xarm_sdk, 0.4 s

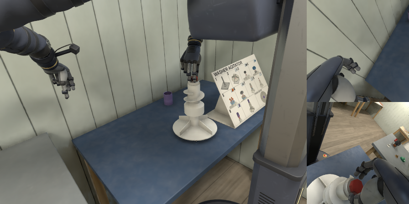R 305 -137 287, 0 -1 -100, -38 93 -1, 42, tips 15 19 125, 24 75 125, 6 76 125, -10 41 66, -21 39 59. L 558 330 322, 0 0 -100, -87 50 0, 68, tips 15 -5 124, 24 -88 125, 6 -88 125, -10 -40 66, -21 -39 60. Base. Camera -217 512 587, 71 -55 -44, -65 -75 -11
right.set_servo_cartesian([305.4, -137.4, 286.9, -179.6, 0.0, -157.7])
right.set_gripper_position(373)
right.move_thumb(14.7, 18.5, 124.8)
right.move_index(24.1, 75.4, 125.3)
right.move_middle(6.0, 75.9, 124.9)
right.move_ring(-9.6, 40.5, 65.8)
right.move_little(-21.0, 39.0, 59.2)
left.set_servo_cartesian([557.8, 329.8, 322.4, 179.8, -0.1, -120.0])
left.set_gripper_position(599)
left.move_thumb(15.0, -5.4, 124.3)
left.move_index(23.7, -88.0, 125.3)
left.move_middle(6.2, -88.1, 125.0)
left.move_ring(-9.9, -40.0, 66.2)
left.move_little(-21.5, -38.8, 59.5)
base.move(0.0, 0.0, 0.0)

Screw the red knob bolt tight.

right.set_servo_cartesian([305.0, -136.0, 287.2, -179.7, 0.0, -112.2])
right.set_gripper_position(284)
right.move_thumb(14.7, 22.8, 124.2)
right.move_index(24.1, 70.4, 125.3)
right.move_middle(6.0, 71.9, 124.9)
right.move_ring(-9.7, 40.8, 65.0)
right.move_little(-21.1, 38.9, 59.0)
left.set_servo_cartesian([558.3, 329.8, 322.1, 179.8, -0.1, -120.0])
left.set_gripper_position(600)
left.move_thumb(15.1, -5.5, 124.3)
left.move_index(24.1, -88.2, 125.3)
left.move_middle(5.7, -88.5, 125.4)
left.move_ring(-10.0, -40.2, 65.4)
left.move_little(-21.3, -38.8, 59.6)
base.move(-0.1, 0.0, 0.0)
